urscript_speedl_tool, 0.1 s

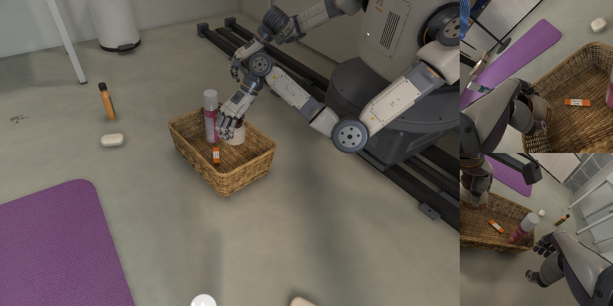R 56 575 1054, 0 100 0, -98 0 -22, 44, tips 15 17 124, 21 76 125, 4 76 125, -13 77 122, -28 79 109. L 2 629 813, 0 100 0, 80 0 60, 57, tips 15 -10 124, 21 -79 125, 4 -86 125, -13 -84 121, -28 -78 109. Base. Camera 817, 0 67 74, 100 0 0

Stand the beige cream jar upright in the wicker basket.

speedl(in_tool([0.000, 0.000, 0.000, 0.00, 0.00, 0.00]), a=5) # right
rq_move(137) # right
set_thumb([0.000, 0.000, 0.000]) # right
set_index([0.000, 0.000, 0.000]) # right
set_middle([0.000, 0.000, 0.000]) # right
set_ring([0.000, 0.000, 0.000]) # right
set_little([0.000, 0.000, 0.000]) # right
speedl(in_tool([0.001, -0.012, 0.119, 0.00, 0.00, 0.00]), a=5) # left
rq_move(142) # left
set_thumb([0.000, 0.000, 0.000]) # left
set_index([0.000, 0.000, 0.000]) # left
set_middle([0.000, 0.000, 0.000]) # left
set_ring([0.000, 0.000, 0.000]) # left
set_little([0.000, 0.000, 0.000]) # left
set_base([0.000, 0.000, 0.00])
